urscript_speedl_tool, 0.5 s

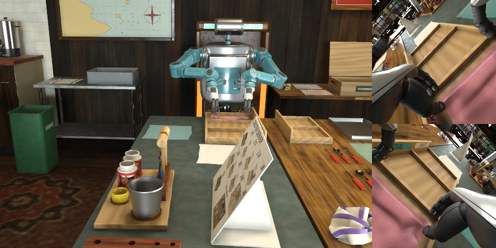R 177 519 2059, 0 99 10, 0 10 -99, 26, tips 15 26 124, 21 67 126, 4 68 126. L 372 519 2049, 1 99 10, 11 -10 99, 26, tips 15 -26 124, 21 -67 125, 4 -67 125. Base. Camera 601, 0 28 96, 100 -1 0

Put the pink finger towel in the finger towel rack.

speedl(in_tool([-0.007, -0.036, 0.082, 0.00, 0.00, 0.00]), a=5) # right
rq_move(183) # right
set_thumb([0.000, 0.000, 0.000]) # right
set_index([0.000, 0.000, 0.000]) # right
set_middle([0.000, 0.000, 0.000]) # right
speedl(in_tool([0.004, 0.051, 0.084, 0.00, 0.00, 0.00]), a=5) # left
rq_move(185) # left
set_thumb([0.000, 0.000, 0.000]) # left
set_index([0.000, 0.000, 0.000]) # left
set_middle([0.000, 0.000, 0.000]) # left
set_base([0.000, 0.000, 0.000])
